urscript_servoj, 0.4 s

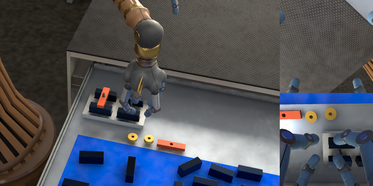R joints -39 84 97 82 96 82 -6, 787 -239 108, 1 1 -100, -79 61 -1, 47, tips 0 -33 178, 33 0 178, 0 34 179, -34 1 179. L joints 33 113 -104 102 -69 73 -26, 671 94 276, 0 0 -100, 0 -100 0, 195, tips 0 110 179, 110 0 179, 0 -110 179, -110 0 179. Torso joints 427. Camera 1051 -1281 1147, -19 71 -68, 94 33 8
servoj([-0.6850, 1.4655, 1.6889, 1.4294, 1.6785, 1.4307, -0.1051]) # right
rq_move(193) # right
set_thumb([0.000, -0.033, 0.178]) # right
set_index([0.033, 0.000, 0.178]) # right
set_middle([0.000, 0.034, 0.179]) # right
set_ring([-0.034, 0.001, 0.179]) # right
servoj([0.5717, 1.9750, -1.8108, 1.7843, -1.2114, 1.2696, -0.4623]) # left
rq_move(0) # left
set_thumb([0.000, 0.110, 0.179]) # left
set_index([0.110, 0.000, 0.179]) # left
set_middle([0.000, -0.110, 0.179]) # left
set_ring([-0.110, 0.000, 0.179]) # left
set_torso([0.427])

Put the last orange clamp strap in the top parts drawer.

servoj([-0.8292, 1.4558, 1.7027, 1.6664, 1.7071, 1.4517, -0.2077]) # right
set_thumb([0.000, -0.034, 0.178]) # right
set_index([0.034, 0.000, 0.178]) # right
servoj([0.5712, 1.9739, -1.8122, 1.7848, -1.2137, 1.2677, -0.4613]) # left
set_torso([0.428])
